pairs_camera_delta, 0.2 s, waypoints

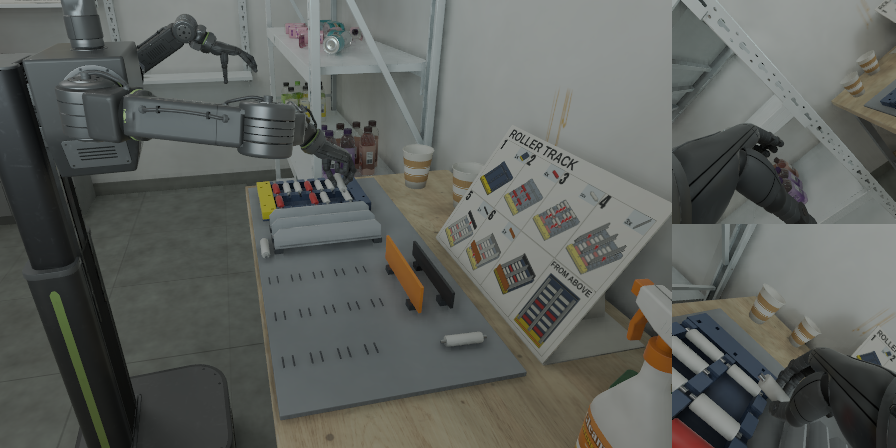R 9 -109 1175, 12 87 48, 97 -21 15, 13, tips 13 28 105, 20 53 105, 6 54 105, -9 36 47, -18 35 43. L -301 -469 1467, 30 80 52, -91 40 -10, 81, tips 13 10 103, 18 -89 104, 3 -90 105, -11 -90 102, -24 -88 86. Base. Camera 541, 0 -89 -46

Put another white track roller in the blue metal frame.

R: position x=-9 y=+1 z=+50 rotation rx=+0.7 ry=+2.4 rz=+0.3 grip=-13 thumb thumb_x=+1 thumb_y=+11 thumb_z=-4 index index_x=-2 index_y=-5 index_z=-1 middle middle_x=+0 middle_y=-5 middle_z=-2 ring ring_x=+0 ring_y=+0 ring_z=+0 little little_x=+0 little_y=+0 little_z=+0 | L: position x=+0 y=+0 z=+1 rotation rx=+0.0 ry=+0.1 rz=-0.1 thumb thumb_x=+0 thumb_y=+0 thumb_z=+0 | base forward=+0 left=+0 turn_left=+0.0
